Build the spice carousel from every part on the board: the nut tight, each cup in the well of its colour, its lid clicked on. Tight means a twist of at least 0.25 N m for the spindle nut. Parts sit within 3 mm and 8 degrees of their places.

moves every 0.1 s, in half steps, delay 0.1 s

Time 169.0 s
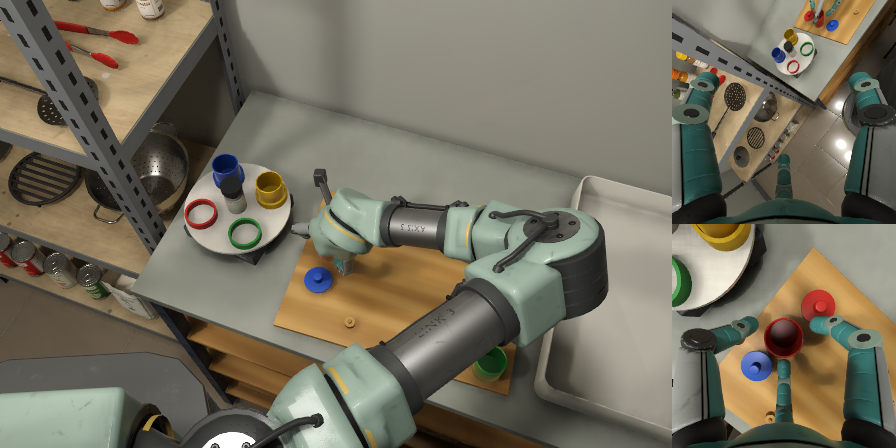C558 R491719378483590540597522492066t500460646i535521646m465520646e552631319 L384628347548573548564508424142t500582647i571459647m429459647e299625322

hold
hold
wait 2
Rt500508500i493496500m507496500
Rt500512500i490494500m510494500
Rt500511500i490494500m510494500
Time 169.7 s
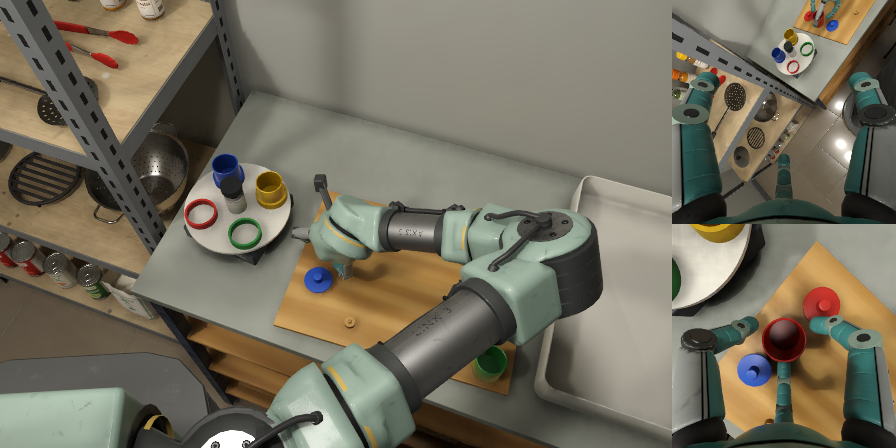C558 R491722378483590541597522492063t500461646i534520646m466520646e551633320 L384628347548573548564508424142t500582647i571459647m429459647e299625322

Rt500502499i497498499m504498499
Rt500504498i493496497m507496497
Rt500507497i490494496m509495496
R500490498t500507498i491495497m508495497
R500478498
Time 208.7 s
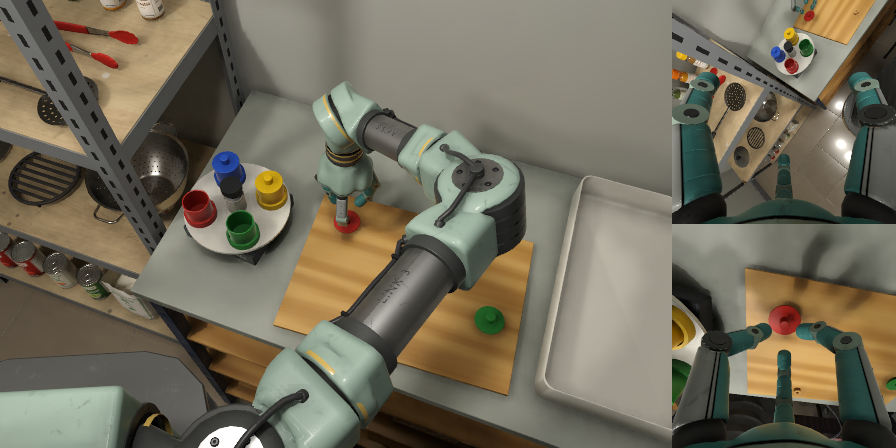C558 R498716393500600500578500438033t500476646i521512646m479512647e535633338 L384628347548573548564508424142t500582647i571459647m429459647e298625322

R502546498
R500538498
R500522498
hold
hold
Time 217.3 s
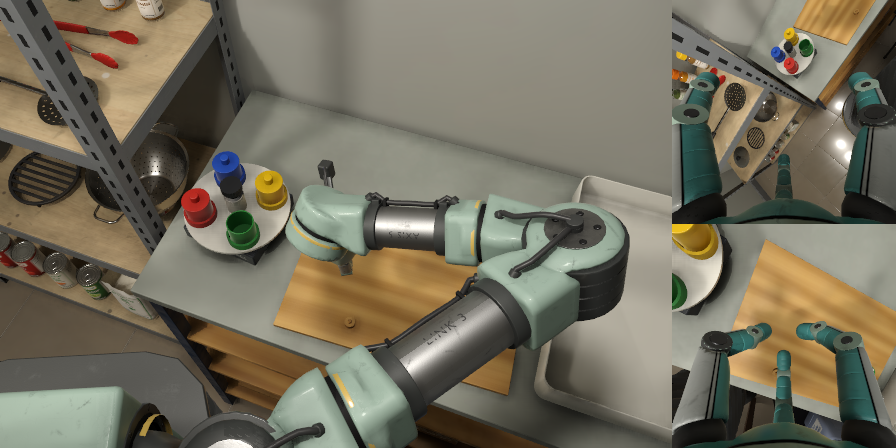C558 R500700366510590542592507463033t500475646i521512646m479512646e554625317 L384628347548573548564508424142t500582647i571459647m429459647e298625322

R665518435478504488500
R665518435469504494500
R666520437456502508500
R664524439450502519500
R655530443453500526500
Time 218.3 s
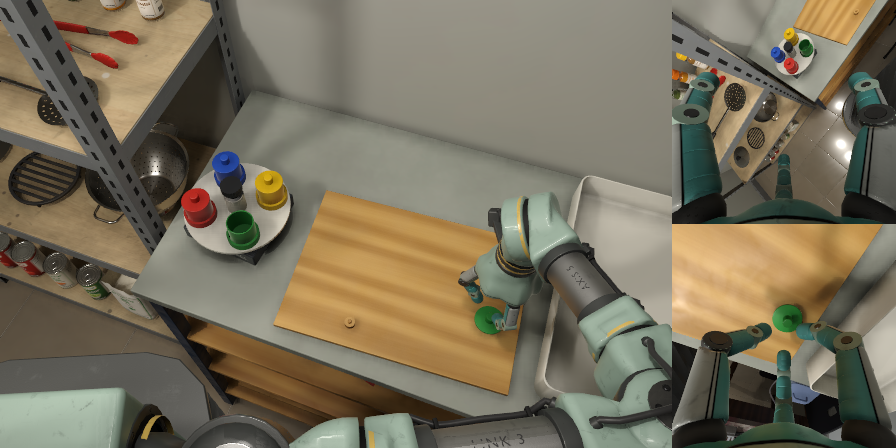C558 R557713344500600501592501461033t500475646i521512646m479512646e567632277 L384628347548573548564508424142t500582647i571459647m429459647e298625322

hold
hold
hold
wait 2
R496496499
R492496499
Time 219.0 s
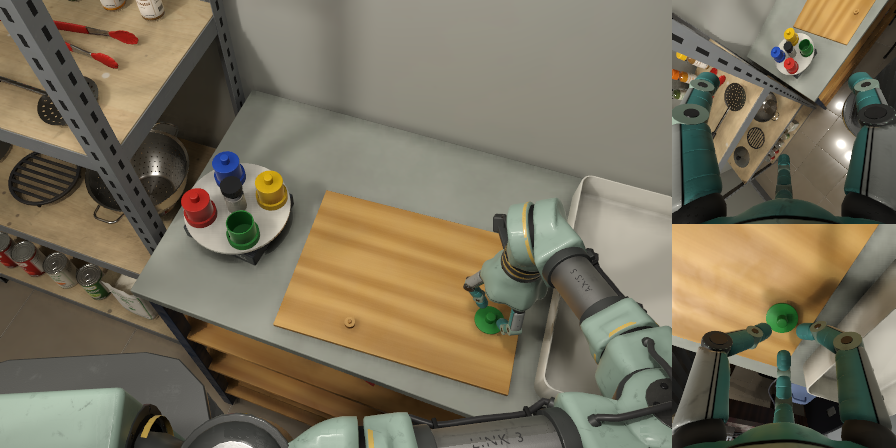C558 R558715344500600500592500461033t500475646i521512646m479512646e567632277 L384628347548573548564508424142t500582647i571459647m429459647e298625322

hold
hold
hold
hold
R498508500
R498520500
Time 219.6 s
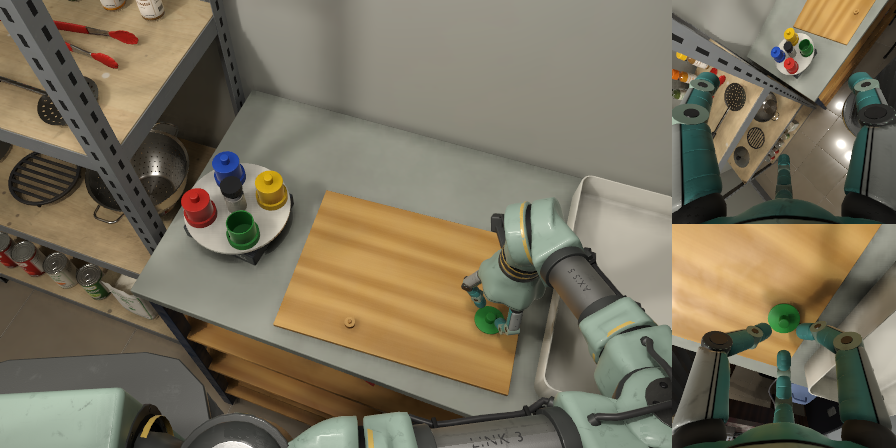C558 R558715344500600500592500461033t500475646i521512646m479512646e567632278 L384628347548573548564508424142t500582647i571459647m429459647e298625322

R498536500
R498546500500500502500
R498546498
R498538498
R498522498
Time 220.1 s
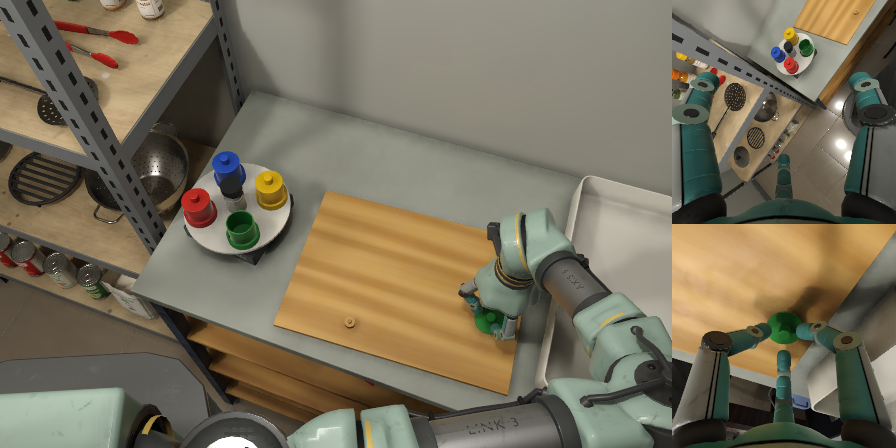C558 R557723344499600500592500461033t500475646i521512646m479512646e567632281 L384628347548573548564508424142t500582647i571459647m429459647e298625322

hold
hold
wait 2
Rt500508500i494496500m507496500
Rt500512500i491494500m510494500
Rt500511500i490494500m510495500
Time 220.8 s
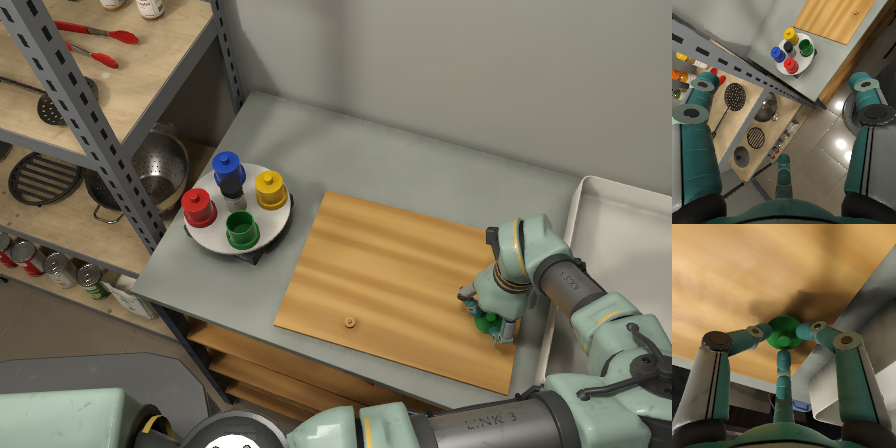C558 R558725344499600500592501461031t500477647i520512646m480511647e566633282 L384628347548573548564508424142t500582647i571459647m429459647e298625322

Rt500503499i497498499m504498499
Rt500506497i492496496m508495496
Rt500509495i488493493m512493493
R498488498t500510495i487493493m513493492
R498474498m512494493
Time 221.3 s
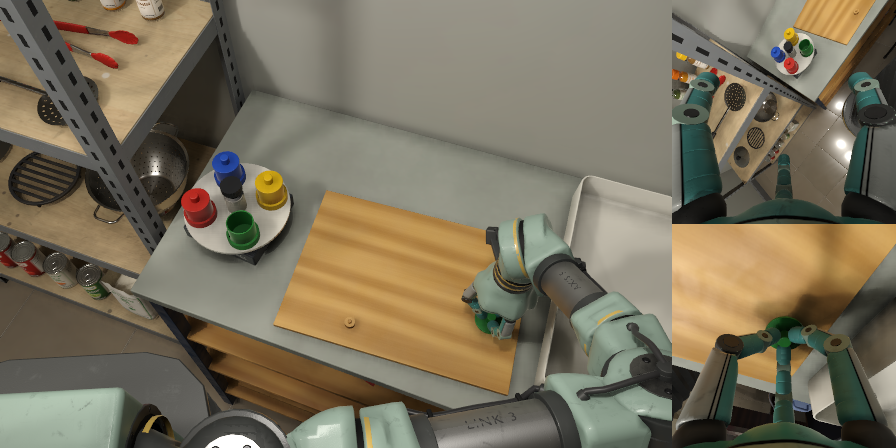C558 R558725344499600500592501461011t500487646i512507645m488506646e566633282 L384628347548573548564508424142t500582647i571459647m429459647e298625322

R485454503t500509496
R464432510
R433422520
R403424531
R381436539
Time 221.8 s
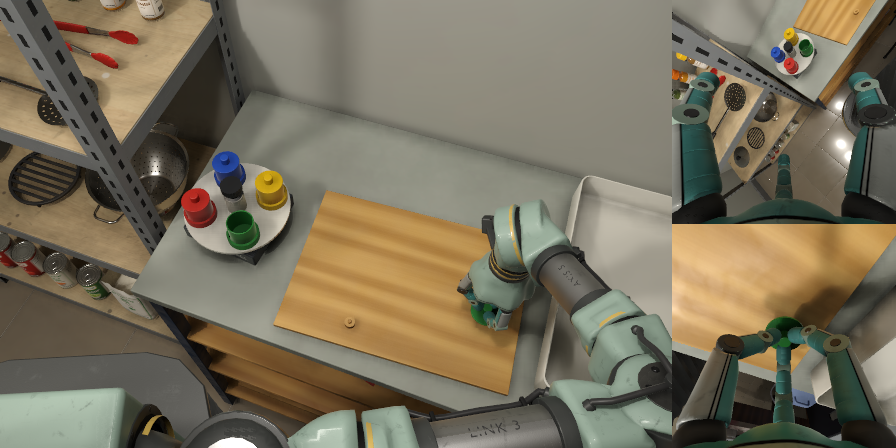C558 R553717345499600500592501461010t500488646i512507645m489506646e567632281 L384628347548573548564508424142t500582647i571459647m429459647e298625322

R368448545
R361458546
R359466545
R359470545500500500500e456478618
R359472545e449476621
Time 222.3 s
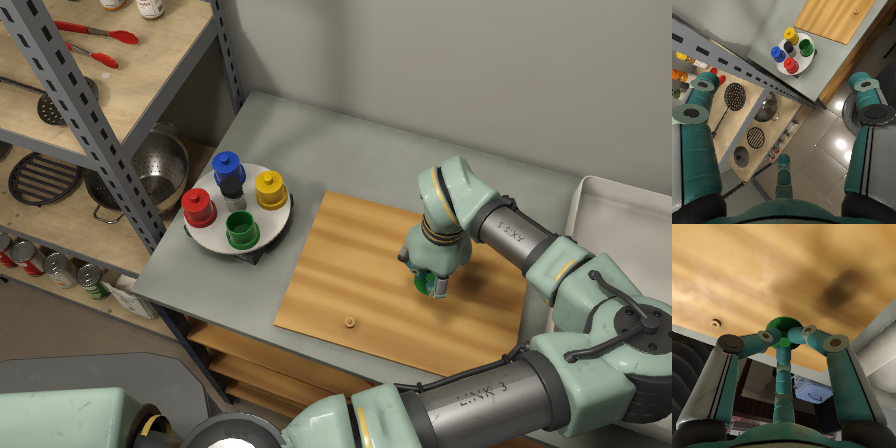C558 R528707355500600500592500461010t500488646i512507645m489506646e563629296 L384628347548573548564508424142t500582647i571459647m429459647e298625322

R359472545
R358472545500500500500
R358474545
R357474547
R357474547
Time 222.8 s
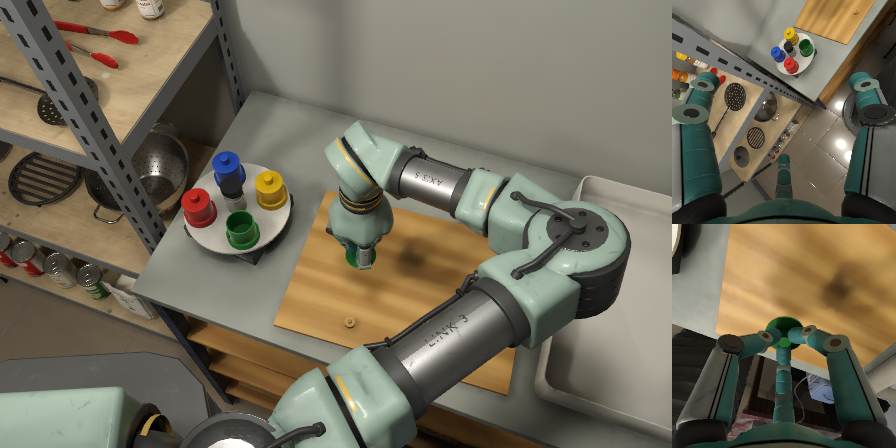C558 R500702364500600500592500461010t500488646i512507645m489506646e552625319 L384628347548573548564508424142t500582647i571459647m429459647e299625322

R357474547
R358476545500500500500
R358480545i489492494
R361488546
R366498542
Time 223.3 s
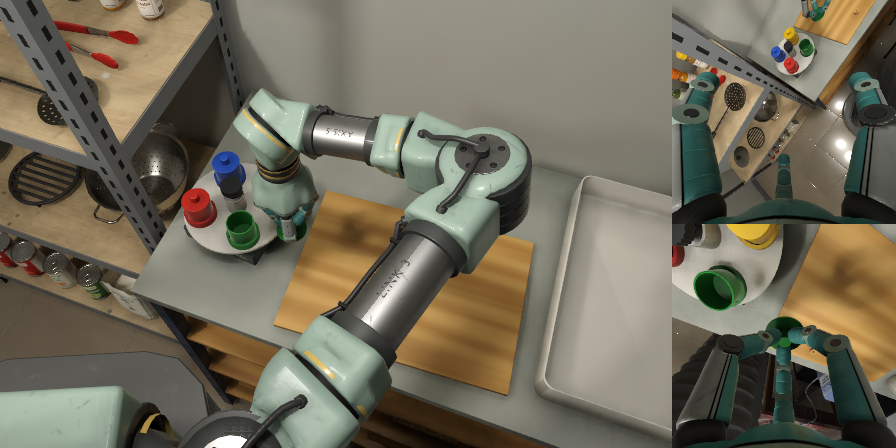C558 R472697374500600499592500461010t500488646i512507645m489506645e532623340 L384628347548573548564508424142t500582647i571459647m429459647e299625322

R390510535
R425526523502500500500
R459530511
hold
R496510499
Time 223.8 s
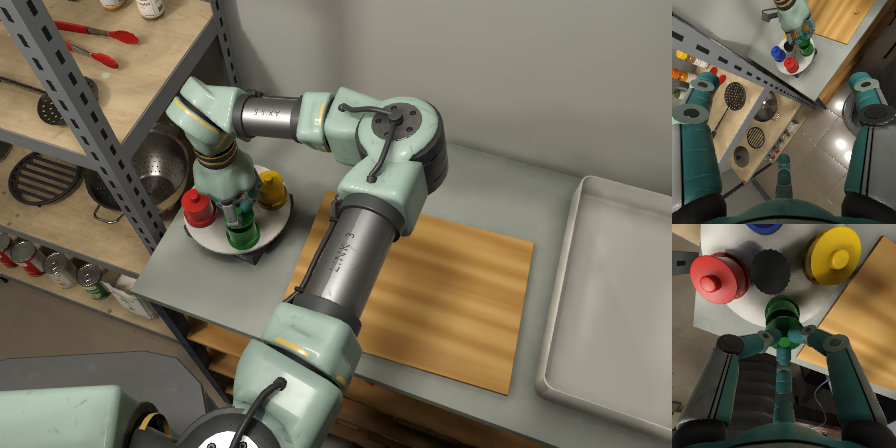C558 R452700381501600499592499461010t500488646i512507646m489506645e514625351 L383628347548573548564508424142t500582647i571459647m429459647e299625322

hold
hold
hold
hold
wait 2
R505498497
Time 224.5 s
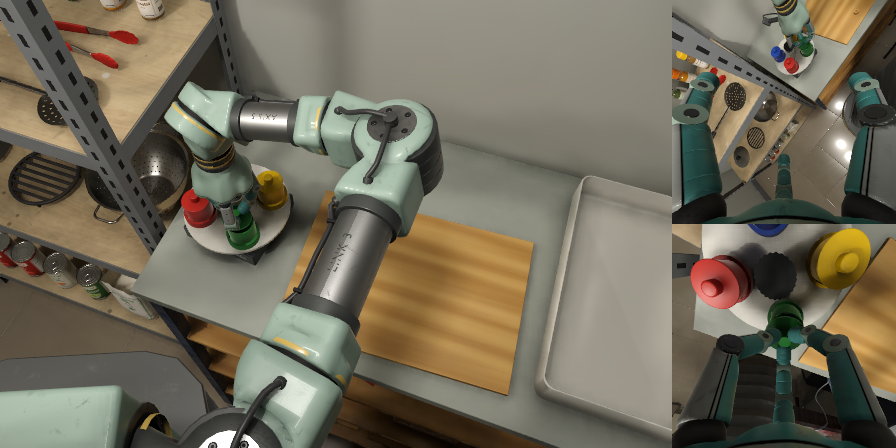C558 R451702381500600500592500461010t500488646i512507646m489506645e513627352 L384628347548573548564508424142t500582647i571459647m429459647e298625322

hold
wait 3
R500498498
R500500498i488492493
R500504498
R500510498
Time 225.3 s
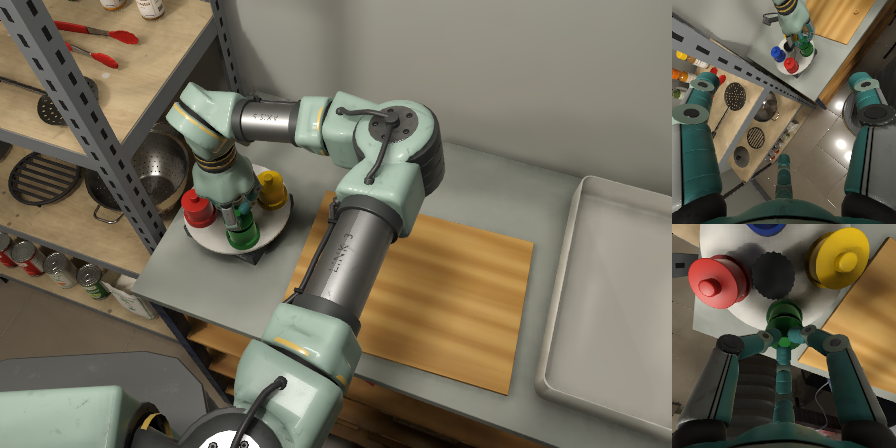C558 R452702381500600500592500461010t500488646i512507646m489506645e514627352 L384628347548573548564508424142t500582647i571459647m429459647e298625322

R500512498
R500514498
R501514496
R501514496
R501514496
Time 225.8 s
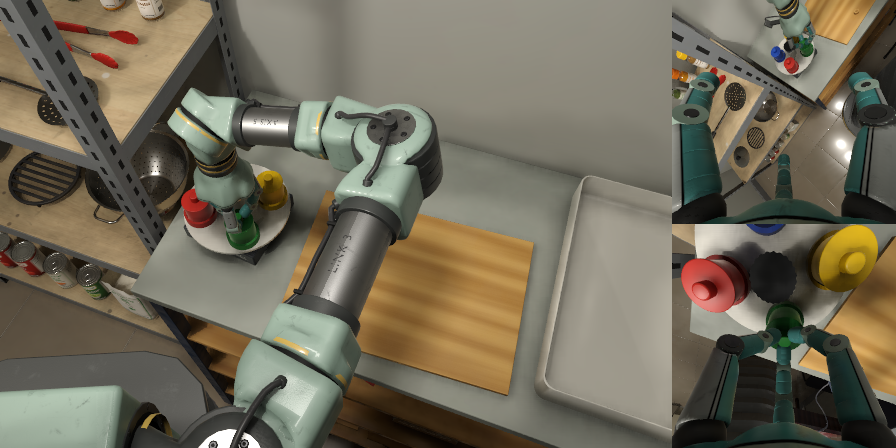C558 R452705381500600500592500461010t500488646i512507646m489506645e513628352 L384628347548573548564508424142t500582647i571459647m429459647e298625322

R503514496500500502500m511495495
R503514496
hold
R502498498500500500500
hold
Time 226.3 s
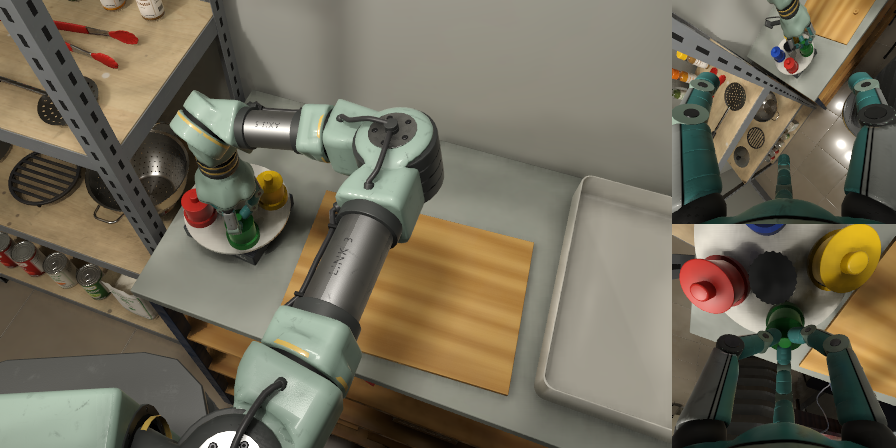C558 R452705381499600500592501460010t500488645i512507645m489506645e514629352 L384628347548573548564508424142t500582647i571459647m429459647e298625322

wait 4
R501500496t500507497i491494495m508496496
R501498496t500502499i497498499m503499499
R501496496t500499500i501500500m499500500
R501492496t500498500i502501500m498501500
R501482496t500497500i502501500m497502500
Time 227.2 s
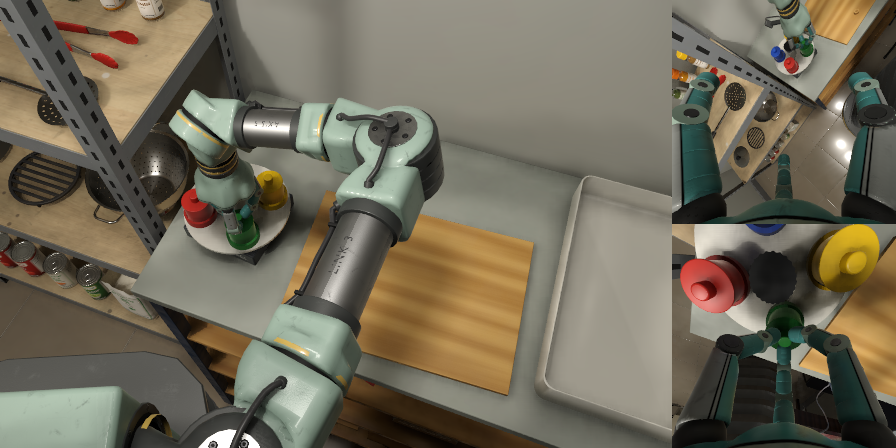C558 R452705381500600501592500460012t500487646i513507646m488507646e514629352 L384628347548573548564508424142t500582647i571459647m429459647e298625322

R500466498t500496500i503502500m496502500
R503440496508500501500t500488500i510506500m489506500
R505414495516500501500t500486500i511507500m488507500
R510384492528500503500
R517364485538500503500t500495501m495503501
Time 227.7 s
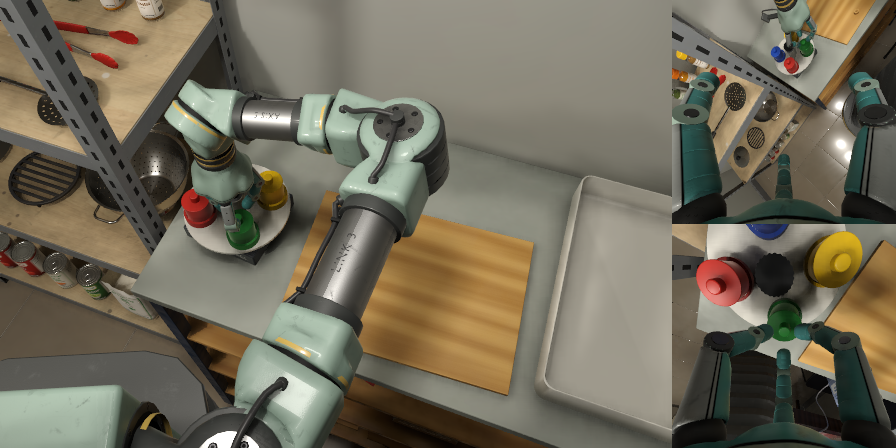C558 R452698381499600504592502461034t500475646i522512646m479512646e515624351 L384628347548573548564508424142t500582647i571459647m429459647e298625322

R533352476546500504500i502501501
R547354466548500505500
R563374457544500504500
R569406454536500503500
R558454462526500503500
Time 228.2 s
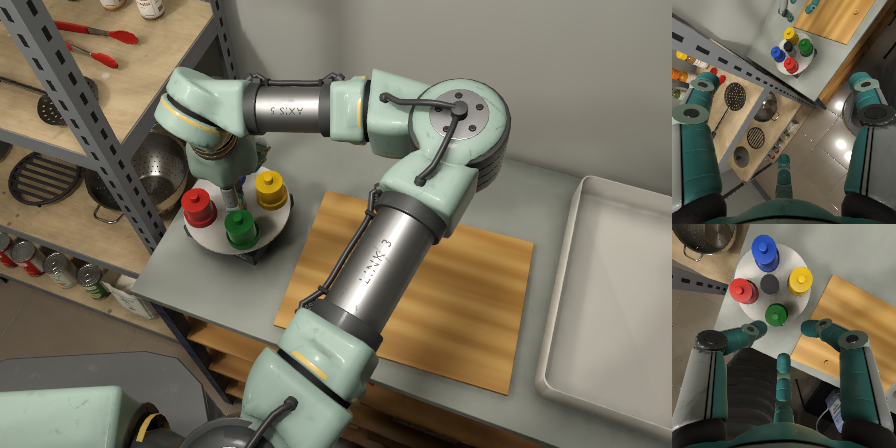C558 R458670377497595532592516463045t500470647i527515647m474515647e528609341 L384628347548573548564508424142t500582647i571459647m429459647e298625322

R539494475516500501500
R521512488
R507512493
hold
hold
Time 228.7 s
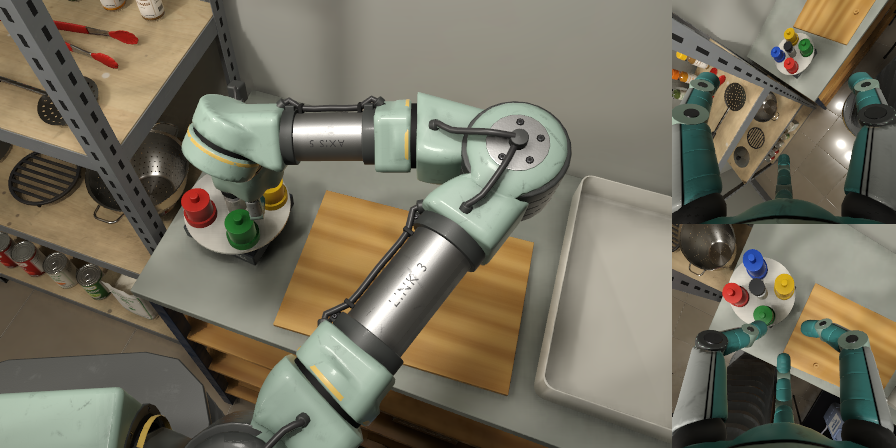C558 R466666373496590543592521466045t500470647i526515647m474515647e537608333 L384628347548573548564508424142t500582647i571459647m429459647e298625322

hold
hold
hold
hold
hold
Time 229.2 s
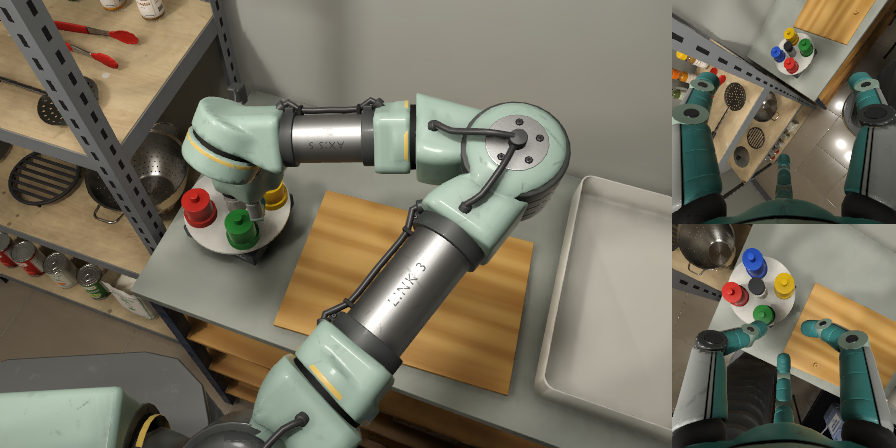C558 R466667373496590543592521466045t500470647i526515647m474515647e537608333 L384628347548573548564508424142t500582647i571459647m429459647e298625322

hold
hold
hold
hold
hold
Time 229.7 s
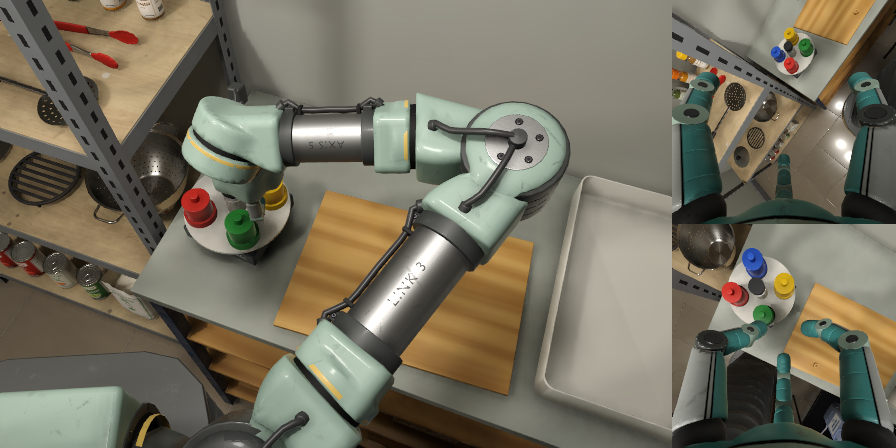C558 R466667373496590543592521465045t500470647i526515647m474515647e537608333 L384628347548573548564508424142t500582647i571459647m429459647e298625322

done
